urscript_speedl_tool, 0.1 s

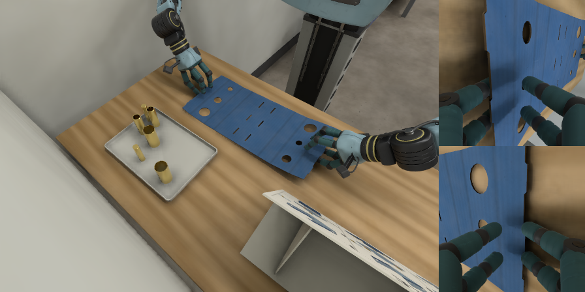R -76 570 628, 43 83 -36, -63 56 53, 19, tips 19 -18 131, 19 18 131, -19 18 131, -19 -18 131. L 242 559 365, -57 67 47, -52 -74 43, 20, tips 19 18 131, 19 -18 131, -19 -18 131, -19 18 131. Base. Camera 594, -3 83 56, 100 3 0

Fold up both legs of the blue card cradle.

speedl(in_tool([-0.002, 0.008, -0.009, 0.00, 0.00, 0.00]), a=5) # right
rq_move(212) # right
set_thumb([0.000, 0.000, 0.000]) # right
set_index([0.000, 0.000, 0.000]) # right
set_middle([0.000, 0.000, 0.000]) # right
set_ring([0.000, 0.000, 0.000]) # right
speedl(in_tool([0.000, -0.014, -0.008, 0.17, 0.03, 0.03]), a=5) # left
rq_move(214) # left
set_thumb([0.000, -0.021, 0.000]) # left
set_index([0.000, 0.017, 0.000]) # left
set_middle([0.000, 0.025, 0.000]) # left
set_ring([0.000, -0.023, 0.005]) # left
set_base([0.000, 0.000, 0.00])
